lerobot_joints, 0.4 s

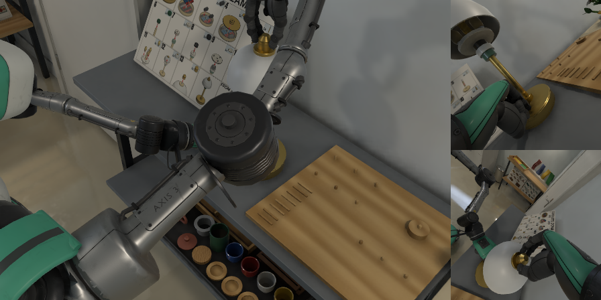R joints 123 19 -87 36 127 -94 -55, 613 -116 312, 1 -1 -100, 15 99 -1, 21, tips 15 28 125, 24 64 126, 7 64 126, -10 40 66, -21 40 59. L joints 75 25 -84 103 6 -53 71, 574 -95 22, 46 -24 -86, -76 40 -52, 0, tips 21 -44 80, 17 -51 125, 6 -44 75, -10 -40 66, -23 -39 60. Torso joints 203. Base. Camera -13 -540 770, 55 45 -71, 64 -77 1
{"right_j1.pos": 123.5, "right_j2.pos": 18.8, "right_j3.pos": -86.9, "right_j4.pos": 35.8, "right_j5.pos": 126.5, "right_j6.pos": -94.3, "right_j7.pos": -54.8, "right_grip.pos": 21, "right_thumb_x.pos": 14.9, "right_thumb_y.pos": 28.0, "right_thumb_z.pos": 125.0, "right_index_x.pos": 24.1, "right_index_y.pos": 63.6, "right_index_z.pos": 125.9, "right_middle_x.pos": 6.6, "right_middle_y.pos": 63.6, "right_middle_z.pos": 126.3, "right_ring_x.pos": -9.7, "right_ring_y.pos": 40.2, "right_ring_z.pos": 65.6, "right_little_x.pos": -21.5, "right_little_y.pos": 39.6, "right_little_z.pos": 59.0, "left_j1.pos": 75.3, "left_j2.pos": 25.2, "left_j3.pos": -83.6, "left_j4.pos": 103.3, "left_j5.pos": 6.0, "left_j6.pos": -53.0, "left_j7.pos": 71.3, "left_grip.pos": 0, "left_thumb_x.pos": 20.9, "left_thumb_y.pos": -44.4, "left_thumb_z.pos": 80.3, "left_index_x.pos": 16.7, "left_index_y.pos": -50.8, "left_index_z.pos": 125.3, "left_middle_x.pos": 5.9, "left_middle_y.pos": -43.6, "left_middle_z.pos": 74.6, "left_ring_x.pos": -10.2, "left_ring_y.pos": -40.3, "left_ring_z.pos": 66.2, "left_little_x.pos": -22.6, "left_little_y.pos": -38.7, "left_little_z.pos": 59.8, "t1.pos": 202.5, "forward.pos": 0.0, "left.pos": 0.0, "turn_left.pos": 0.0}

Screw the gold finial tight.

{"right_j1.pos": 126.4, "right_j2.pos": 29.5, "right_j3.pos": -91.9, "right_j4.pos": 56.9, "right_j5.pos": 121.0, "right_j6.pos": -79.0, "right_j7.pos": -28.0, "right_grip.pos": 2, "right_thumb_x.pos": 18.6, "right_thumb_y.pos": 60.0, "right_thumb_z.pos": 112.3, "right_index_x.pos": 21.6, "right_index_y.pos": 48.7, "right_index_z.pos": 120.4, "right_middle_x.pos": 5.6, "right_middle_y.pos": 46.8, "right_middle_z.pos": 118.5, "right_ring_x.pos": -9.7, "right_ring_y.pos": 40.2, "right_ring_z.pos": 62.6, "right_little_x.pos": -20.5, "right_little_y.pos": 39.6, "right_little_z.pos": 55.9, "left_j1.pos": 74.3, "left_j2.pos": 24.6, "left_j3.pos": -84.7, "left_j4.pos": 101.1, "left_j5.pos": 6.1, "left_j6.pos": -52.1, "left_j7.pos": 71.2, "left_grip.pos": 0, "left_thumb_x.pos": 21.5, "left_thumb_y.pos": -44.4, "left_thumb_z.pos": 80.0, "left_index_x.pos": 17.7, "left_index_y.pos": -45.1, "left_index_z.pos": 122.4, "left_middle_x.pos": 5.7, "left_middle_y.pos": -43.2, "left_middle_z.pos": 73.8, "left_ring_x.pos": -10.1, "left_ring_y.pos": -40.2, "left_ring_z.pos": 67.0, "left_little_x.pos": -22.2, "left_little_y.pos": -38.4, "left_little_z.pos": 60.2, "t1.pos": 203.6, "forward.pos": 0.0, "left.pos": 0.0, "turn_left.pos": 0.0}
